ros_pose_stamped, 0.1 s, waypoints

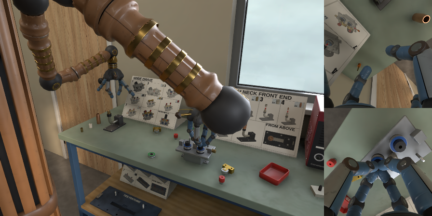R 579 -205 109, 0 0 -100, 94 35 0, 4, tips 0 -12 176, 14 -1 177, 1 13 177, -13 0 177. L 538 547 166, 0 0 -100, -90 -44 0, 51, tips 0 35 179, 145 0 158, 0 -35 179, -145 0 158. Base. Camera -91 -793 606, 57 74 -35, 79 -61 -1
right_pose: {position: {x: 0.5785, y: -0.2054, z: 0.1093}, orientation: {x: -0.570, y: -0.822, z: 0.001, w: 0.000}}
right_gripper: {position: 0.0045}
right_thumb: {thumb_x: 0.0000, thumb_y: -0.0115, thumb_z: 0.1762}
right_index: {index_x: 0.0139, index_y: -0.0011, index_z: 0.1767}
right_middle: {middle_x: 0.0007, middle_y: 0.0126, middle_z: 0.1768}
right_ring: {ring_x: -0.0129, ring_y: 0.0000, ring_z: 0.1769}
left_pose: {position: {x: 0.5384, y: 0.5472, z: 0.1657}, orientation: {x: 0.848, y: -0.531, z: 0.001, w: 0.000}}
left_gripper: {position: 0.0505}
left_thumb: {thumb_x: 0.0000, thumb_y: 0.0351, thumb_z: 0.1788}
left_index: {index_x: 0.1454, index_y: 0.0000, index_z: 0.1582}
left_middle: {middle_x: -0.0003, middle_y: -0.0350, middle_z: 0.1791}
left_ring: {ring_x: -0.1451, ring_y: 0.0000, ring_z: 0.1585}
base: {forward: 0.0000, left: 0.0000, turn_left: 0.000}

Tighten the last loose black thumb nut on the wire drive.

right_pose: {position: {x: 0.5777, y: -0.2052, z: 0.1061}, orientation: {x: -0.807, y: -0.591, z: 0.001, w: 0.000}}
right_gripper: {position: 0.0000}
right_thumb: {thumb_x: 0.0000, thumb_y: -0.0072, thumb_z: 0.1736}
right_index: {index_x: 0.0043, index_y: 0.0000, index_z: 0.1709}
right_middle: {middle_x: -0.0003, middle_y: 0.0023, middle_z: 0.1710}
right_ring: {ring_x: -0.0025, ring_y: 0.0002, ring_z: 0.1709}
left_pose: {position: {x: 0.5384, y: 0.5472, z: 0.1657}, orientation: {x: 0.847, y: -0.531, z: 0.001, w: 0.002}}
left_gripper: {position: 0.0507}
left_index: {index_x: 0.1464, index_y: 0.0000, index_z: 0.1579}
left_middle: {middle_x: 0.0000, middle_y: -0.0353, middle_z: 0.1789}
left_ring: {ring_x: -0.1451, ring_y: 0.0000, ring_z: 0.1581}
base: {forward: 0.0001, left: -0.0001, turn_left: 0.000}
